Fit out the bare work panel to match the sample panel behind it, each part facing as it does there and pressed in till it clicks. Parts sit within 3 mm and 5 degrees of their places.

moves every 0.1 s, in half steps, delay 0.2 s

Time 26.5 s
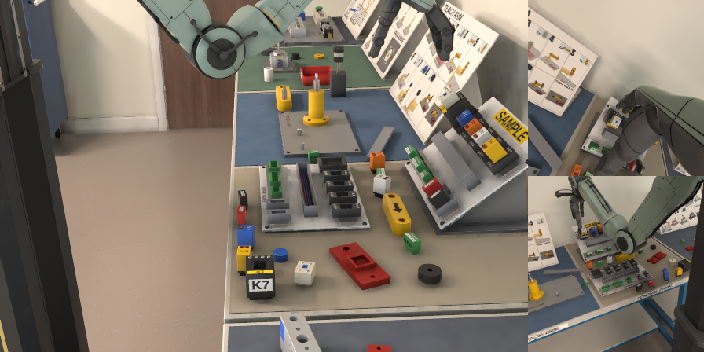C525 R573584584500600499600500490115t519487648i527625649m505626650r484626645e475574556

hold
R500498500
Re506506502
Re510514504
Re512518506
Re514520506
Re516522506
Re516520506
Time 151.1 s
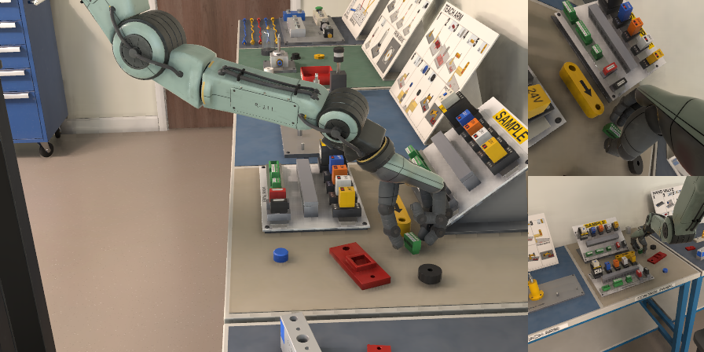C525 R562645499507598480595499530036t519529649i531583650m508583650r487549580e451563520

Rt500504500i500496500m500496500
Ri500496500m500495500
Rt500504500i500496500m500495500
Rt500504500i500496500m500495500
Rt500504500i500495500m500495500
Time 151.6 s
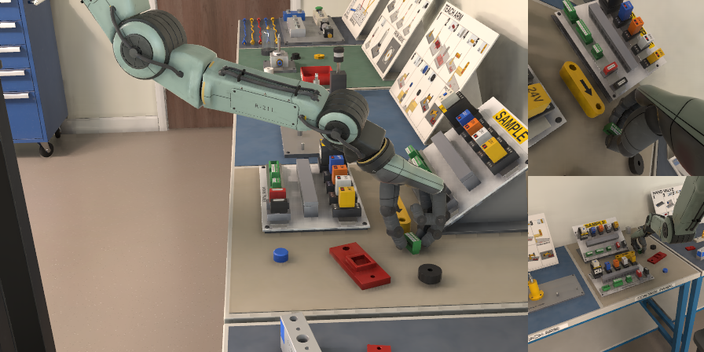C525 R562645499507598480595499530022t520536649i531576650m508576650r487549580e451563520

Rt500504500i500495500m500495500
R500498500t500499500i500498500m500501500
R500488500t501514496i499495498m499494497r500500499
R498472502t503528489i498489495m499488493r500500496
R494450508t504538483i497483493m499482491
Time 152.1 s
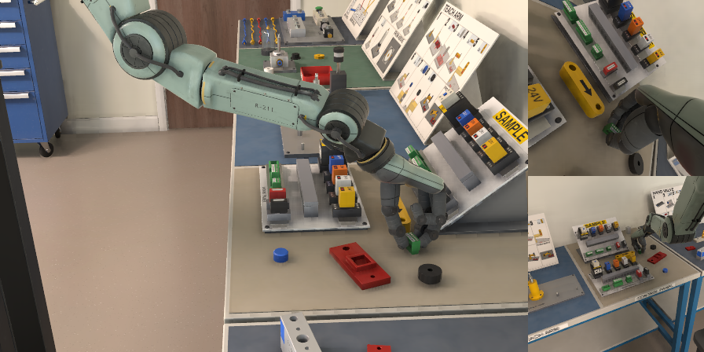C525 R562645499507598480595499530014t520538649i531571650m508571650r487549580e451563520

R488432516t504535484r500500496
R472436538500504500500t504535484i497482493r500500497
R454454562500508502500r500500497
R443468578500508502500i496482493r500501497
R437474590500508502500
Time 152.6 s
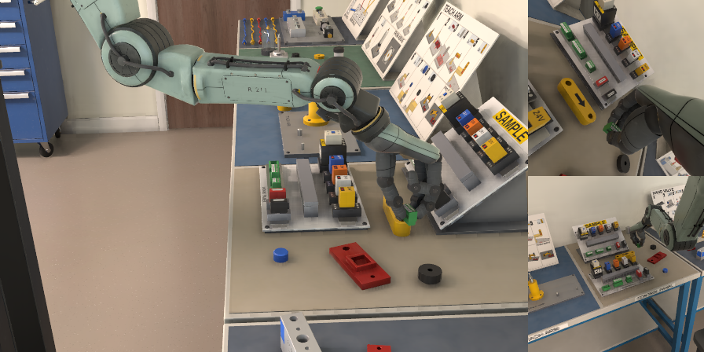C525 R559631503508598480596499529010t520542648i532571649m509571649r487549574e444568524

R431482598500510502500t504533485i496483493r500501497
R429490600500510502500
R427496601500510502500t504532486r500501497
R427500601500510500500
R427502601500510502500
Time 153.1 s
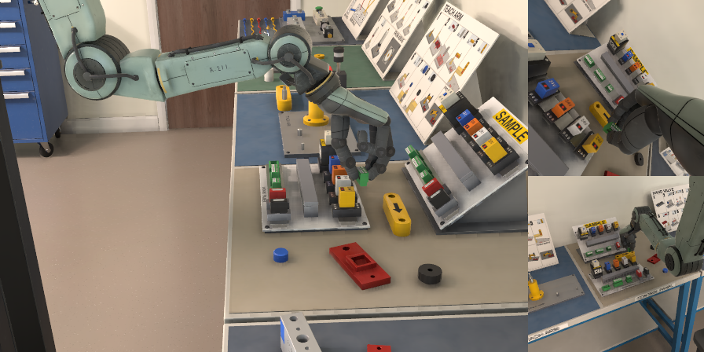C525 R540625528505598479598499521010t520542648i531571650m509570649r487550570e423576535

R427504601502508502500
R429508603502508502500
R427516601500510502500
R427522599500510502500
R433528592502508500500
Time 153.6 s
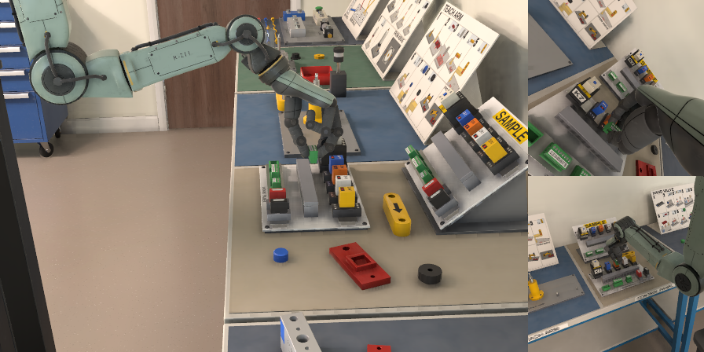C525 R520625555503598478599499512010t520542648i531571650m509570649r487551568e405579538

R445532576502506500500
R464534550502504502500
R480530528
R492520512502502502500
R498514504
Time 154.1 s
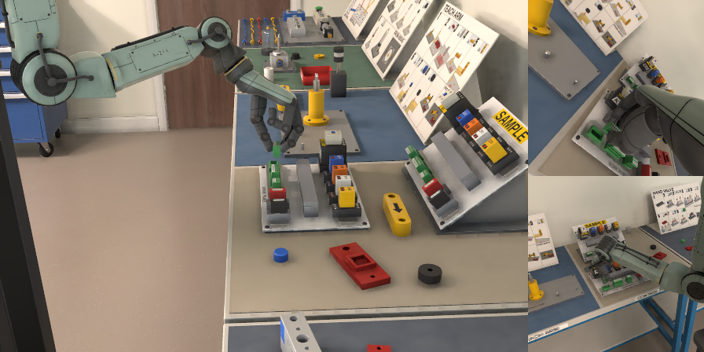C525 R503632576502597478600499504010t520542648i531571650m509570649r487551568e399579537

R500508502
hold
R500502500
hold
hold
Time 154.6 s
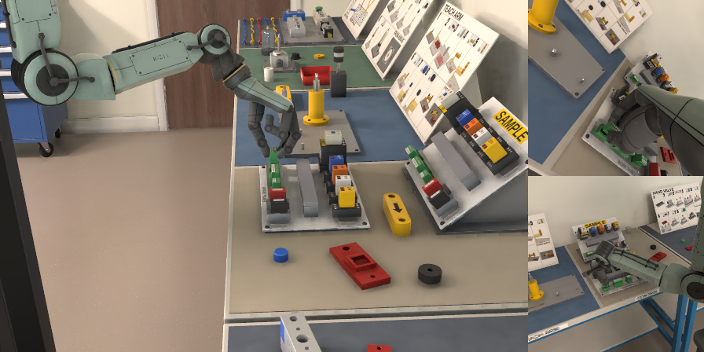C525 R502636578501598478600500503010t520542648i531571650m509570649r487551568e399579537

hold
R498504500500494496500
R496506500500490492500
R496508500500492494500
R500510500
